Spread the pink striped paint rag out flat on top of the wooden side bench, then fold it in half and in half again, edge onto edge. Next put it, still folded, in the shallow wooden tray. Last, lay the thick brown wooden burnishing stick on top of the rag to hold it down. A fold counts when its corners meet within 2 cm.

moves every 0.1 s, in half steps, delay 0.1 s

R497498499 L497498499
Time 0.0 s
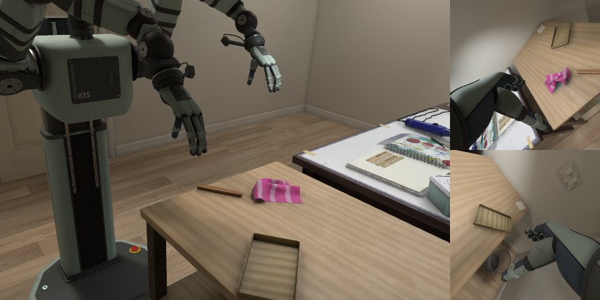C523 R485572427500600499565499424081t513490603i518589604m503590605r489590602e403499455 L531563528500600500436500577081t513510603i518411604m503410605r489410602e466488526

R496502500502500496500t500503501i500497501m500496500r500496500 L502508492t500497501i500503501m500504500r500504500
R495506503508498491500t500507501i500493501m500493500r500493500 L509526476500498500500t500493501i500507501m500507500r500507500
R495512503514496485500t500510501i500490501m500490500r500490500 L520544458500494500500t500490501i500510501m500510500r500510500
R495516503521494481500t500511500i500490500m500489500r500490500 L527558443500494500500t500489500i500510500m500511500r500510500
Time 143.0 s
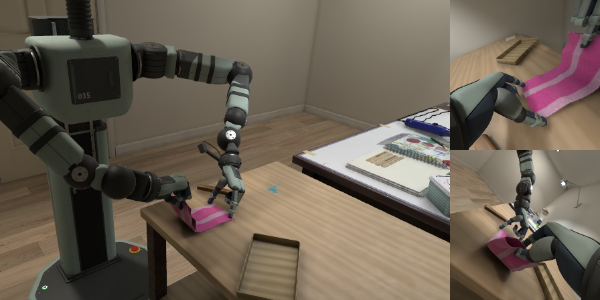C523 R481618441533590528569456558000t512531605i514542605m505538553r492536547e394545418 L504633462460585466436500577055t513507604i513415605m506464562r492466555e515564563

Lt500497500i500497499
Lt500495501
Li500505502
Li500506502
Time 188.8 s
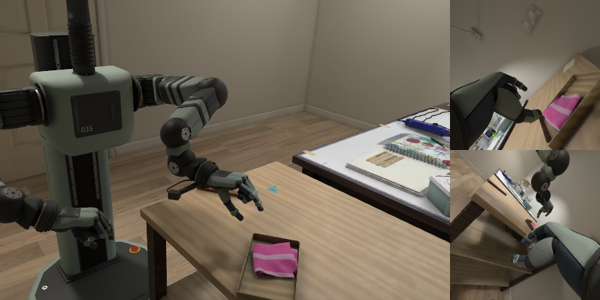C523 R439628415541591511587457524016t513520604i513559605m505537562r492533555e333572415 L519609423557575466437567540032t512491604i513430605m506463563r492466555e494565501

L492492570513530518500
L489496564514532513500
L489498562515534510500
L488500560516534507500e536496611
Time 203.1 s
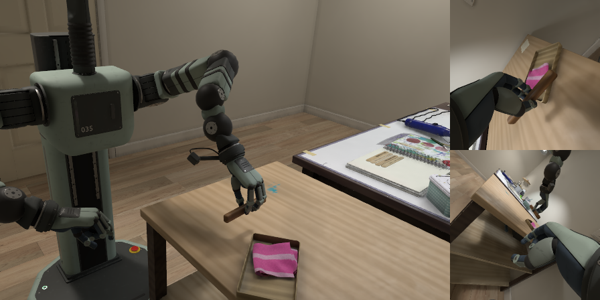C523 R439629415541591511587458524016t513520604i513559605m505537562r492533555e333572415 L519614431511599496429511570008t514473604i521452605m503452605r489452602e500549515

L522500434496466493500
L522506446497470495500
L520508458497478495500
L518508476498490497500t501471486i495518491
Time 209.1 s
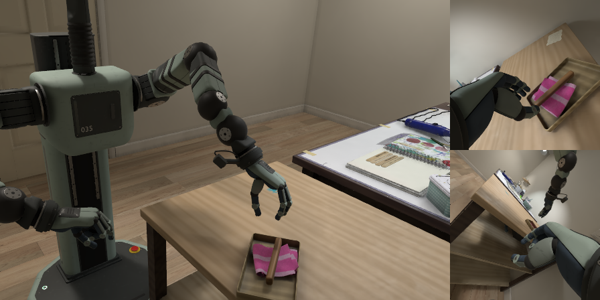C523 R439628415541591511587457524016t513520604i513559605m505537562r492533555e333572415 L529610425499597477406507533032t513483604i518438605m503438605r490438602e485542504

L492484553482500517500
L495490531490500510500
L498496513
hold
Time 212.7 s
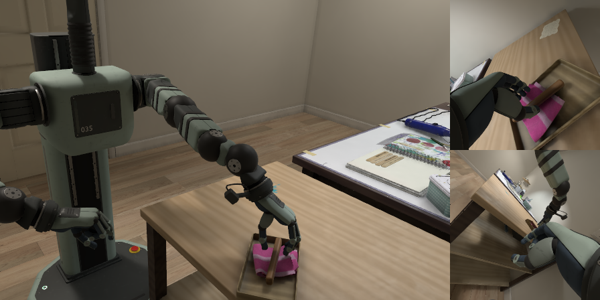C523 R439629415541591511587458524016t513520604i513559605m505537562r492533555e333572415 L533623409495599483403500526032t513483604i518438605m503438605r490438602e474575486

L499506498
L499506498
L498508501
L499508505
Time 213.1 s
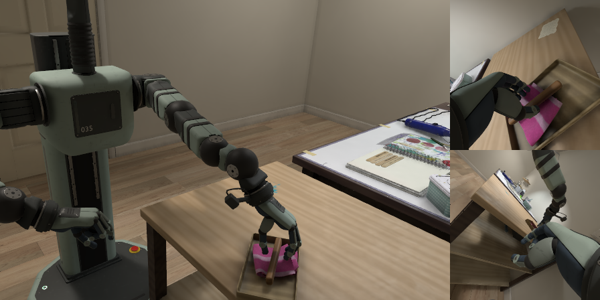C523 R439629415541591511587458524016t513520604i513559605m505537562r492533555e333572415 L534625407495599484403500526032t513483604i518438605m503438605r490438602e474578486

L499506505e501498502
L499508505e503492501
L500506507e501496502
L498506508
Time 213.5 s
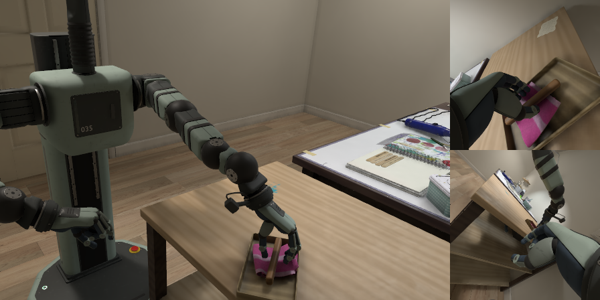C523 R439628415541591511587457524016t513520604i513559605m505537562r492533555e333572415 L534627407495599483403500526032t513483604i518438605m503438605r490438602e475578486

L498508508
L499506505
L499506505
L499504505
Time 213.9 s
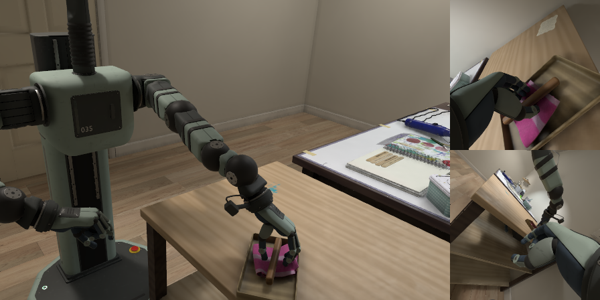C523 R439628415541591511587458524016t513520604i513559605m505537562r492533555e333572415 L534629407495599483403500526032t513483604i518438605m503438605r490438602e475578486

L497502506
L497504506
hold
L500502507
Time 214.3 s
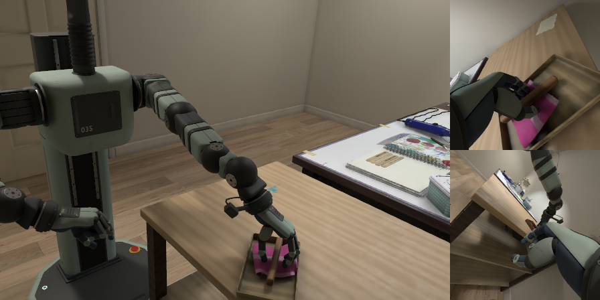C523 R439628415541591511587457524016t513520604i513559605m505537562r492533555e333572415 L534630407495599483403500526032t513483604i518438605m503438605r490438602e475579486

hold
L497502506
L497502506
hold
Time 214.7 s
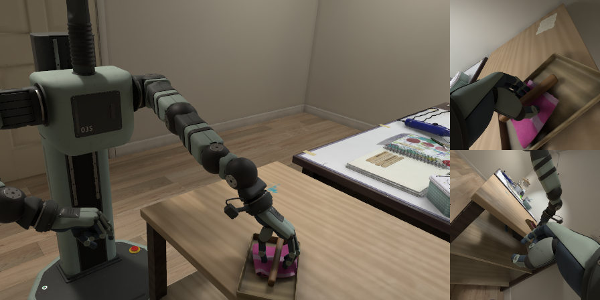C523 R439629415541591511587458524016t513520604i513559605m505537562r492533555e333572415 L534630407495599483403500526032t513483604i518438605m503438605r490438602e475580486

L499502505
hold
L499502505
L497502506
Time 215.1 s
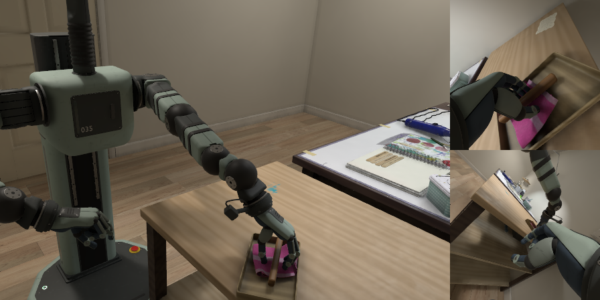C523 R439628415541591511587458524016t513520604i513559605m505537562r492533555e333572415 L534631407495599483403500526032t513483604i518438605m503438605r490438602e475581486

hold
L499498505
hold
L500500507
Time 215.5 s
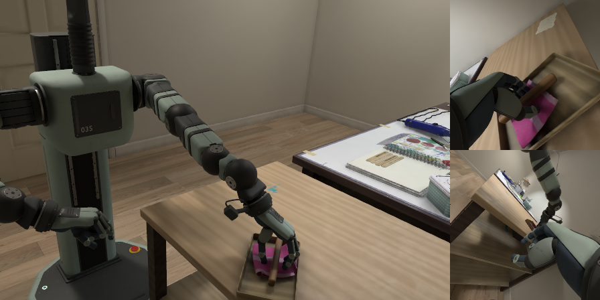C523 R439629415541591511587457524016t513520604i513559605m505537562r492533555e333572415 L534631407496599483403500526032t513483604i518438605m503439605r490438602e475581486

hold
hold
L499500505
L500500507
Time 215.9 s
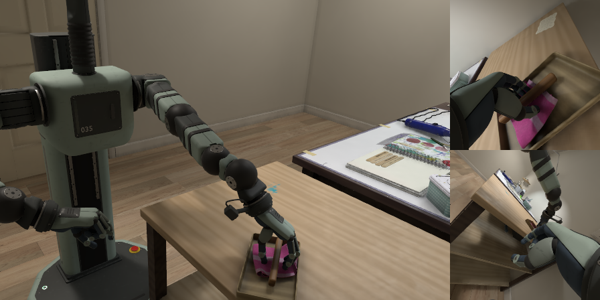C523 R439629415541591511587458524016t513520604i513559605m505537562r492533555e333572415 L534631407495599483403500526032t513483604i518438605m504439605r490438602e475581486

L498502508500508500500e503476498
Re503500498 L491500508500516500500e504452502
L485500506500520500500r500499501
L484498505500518500500
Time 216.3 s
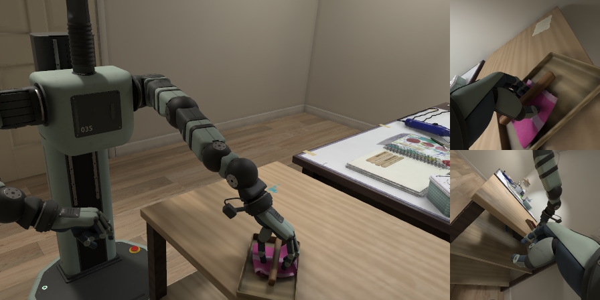C523 R439628415541591511587458524016t513520604i513559605m505537562r492533555e333572415 L533631407494599484406500533032t513483604i518438605m504438605r490439602e475575486

L491494505498512501500m499500501
L496482505
L500458507498500501500
L501440513497498502500
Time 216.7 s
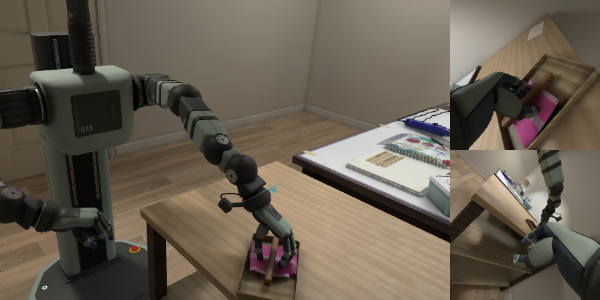C523 R439629415541591511587458524016t513520604i513559605m505537562r492533555e333572415 L531629407493598484408500540032t513483604i518438605m503438606r490438603e477567488

L499434535492496502500m501500499
L495440556489494504500
L490446575487492505500e513392562
L488450588486492508500e513400574
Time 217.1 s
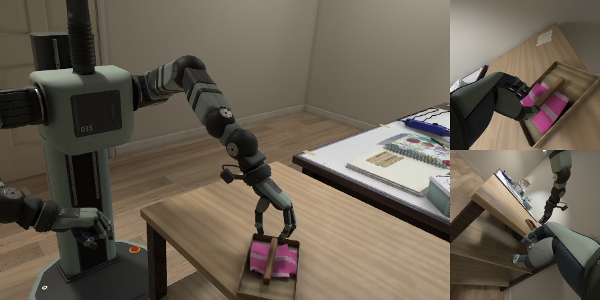C523 R439628415541591511587457524016t513520604i513559605m505537562r492533555e333572415 L531616415492597477407501536032t513483604i518438605m503438605r490438603e479550494

L487458586486492508500
L489470573488494507500
L494486545
L498494520
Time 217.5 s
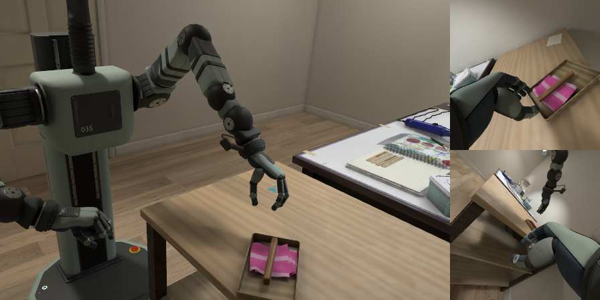C523 R439628416541591511587457524016t513520604i513559605m505537562r492533555e333572415 L529608431489594468405500532032t513483604i518438605m504438605r490438603e481531510

L500500504500500500500
hold
L499500503
Lt500501500i500499500m500499500r500499499
L490492515502504499500t500505500i500495500m500495500r500496499
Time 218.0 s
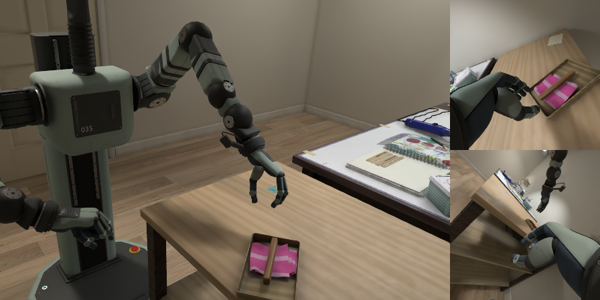C523 R439629415541591512587458524016t513520604i513559605m505537562r492533555e333572415 L528608432489594468405500531032t513483604i518438605m504438605r490438603e481530512

L476480530504508495500t500508500i500492500m500492500r500492500
L463470547504512491500t500510500i500490500m500490500r500490500
L454464557506514490500t500511500i500490500m500490500r500489500
L452462560507516489500
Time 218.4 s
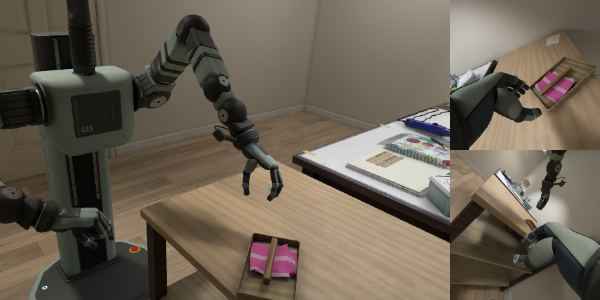C523 R439629415541591512587458524016t513520604i513559605m505537562r492533555e333572415 L524605437491595470407502536047t513490604i518431605m504431605r489430602e479524516

L452464558507516489500
L457470550507514492500
L468476540506512494500
L480484525504506495500
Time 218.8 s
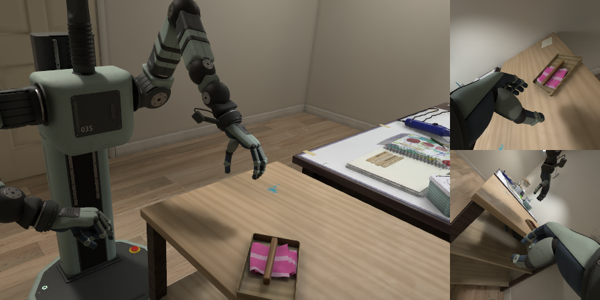C523 R439628415541591511587457524016t513520604i513559605m505537562r492533555e333572415 L515598448495597475411507545061t513498604i518424605m503424605r489423602e471514527

hold
hold
hold
hold
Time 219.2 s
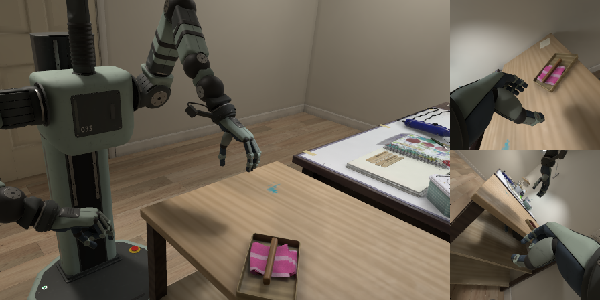C523 R439629415541591511587457524016t513520604i513559605m505537562r492533555e333572415 L512596452497597478413509549061t513498604i518424605m503424605r489423602e469512529

hold
hold
hold
hold
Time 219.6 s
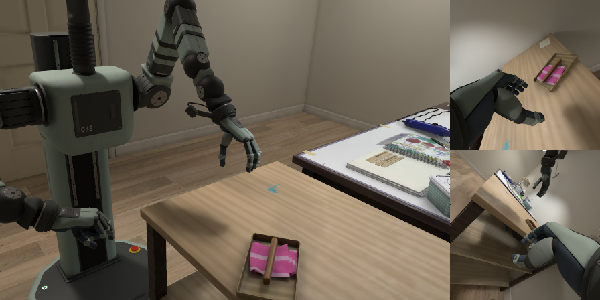C523 R439629415541591511587458524016t513520604i513559605m505537562r492533555e333572415 L512596452497597478413509549061t513498604i518424605m503424605r489423602e469512529

hold
hold
hold
